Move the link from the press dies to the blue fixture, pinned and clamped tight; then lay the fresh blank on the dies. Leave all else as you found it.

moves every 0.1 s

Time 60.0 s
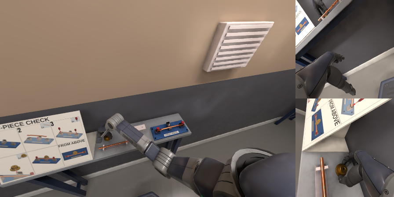C541 R429658334500600500409500542039t515520624i524574625m506574625r490540566l479539560e516626284 L446709248494597523532523408096t515512623i521394624m504394625r487393622l472396602e460606163 E485540

Rt500503500i500496500m501496500
Rt500503500i500496500m501495500
Rt500503500i500496500m500496500
Rt500503500i500496500m500496500
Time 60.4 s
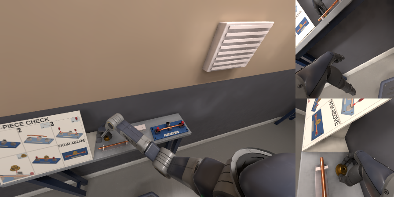C541 R429658334500600500409500542030t515523624i524569625m507568625r490540566l479539560e516626284 L446709248494597523532524408096t515512623i521394624m504394625r487393622l472396602e460606163 E485540

Rt500503500i500496500m500495500
Rt500504500i500501500
Rm500495500
Rt500504499i499498499m500499499
Rt501510498i499493499m499496498r500500497l500501498
Rl501500497
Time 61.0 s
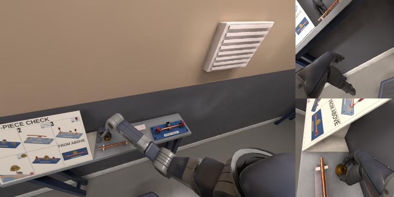C541 R429658334500600500409500542024t515526624i524566625m506565625r490540566l479539559e516626284 L446709248494597523532523408096t515512623i521394624m504394625r487393622l472396602e459606163 E485540

R501492499t501508498i500496499
R501478498t501510497i499495499m500495498r500500497l501500497
R508467498500498501500t501512497m500494498
R522464498500494500500t501514496i499493498m500493497r499500497l500500498
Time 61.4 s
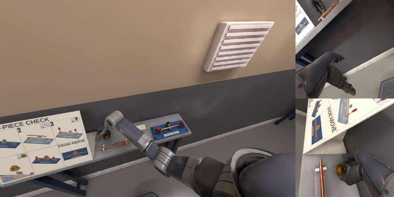C541 R430651333500600500409500541023t515527624i524566625m506564625r491540562l480539555e516625285 L447709248494597523532523408096t515512623i521394624m504394625r487393622l472396602e460606163 E485540

R535467498500491500500t501515496i499492498m500492497r499500497l500500498
R545471499500489500500t501517495i499491497l500500498
R551479502500488500500m500492497r500501497l500501498
R553487506500489500500t501518495i499490498m500491497l500501498
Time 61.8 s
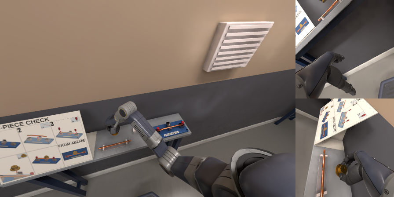C541 R448639333499600501404499527022t515528624i524565625m506564625r490540559l479540553e524627286 L446709248494597523532523408096t515512623i521394624m504394625r487393622l472396602e459606163 E485540

R554493508499490499500i498490498r500501498
R555496510499491499500
R555498512500491499500i498490497r500501499l500501499
R555499512500491500500
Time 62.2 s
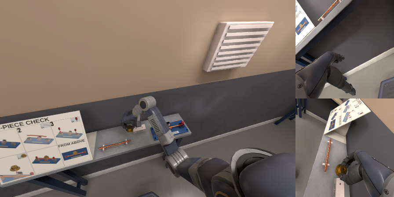C541 R471637338500600501401500513022t515528624i524565626m506564625r490541557l478541552e532630286 L446709248494597523532523408096t515512623i521394624m504394625r487393622l472396602e459606163 E485540

R555499511499491500500
R554498511499491499500r500501499
R554498512500492499500
R554498512500492500500
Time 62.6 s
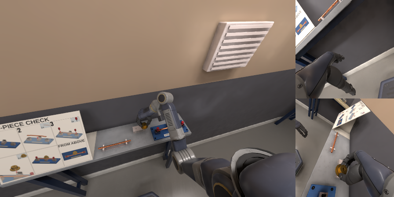C541 R495637343500600500400500500022t515527624i524565625m506563625r490542556l478541551e540630288 L446709248494597523532524408096t515512623i521394624m504394625r487393622l472396602e459606163 E485540

R554499511500491500500
R553498511500491499500e525492513
R553499511500492499500e538490513
R554502511500493500500e546488509
